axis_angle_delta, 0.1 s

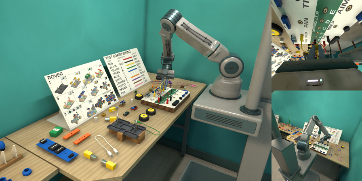R 434 -37 104, -19 63 -75, -96 -26 2, 11. Base. Camera -73 1168 609, 47 -80 -38, -85 -52 2

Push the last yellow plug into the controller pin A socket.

position: -0.2 0.5 -1.7; rotation: 0.60 -0.06 -0.80 0.8; gripper: 0.0
base: 0.0 0.0 0.0
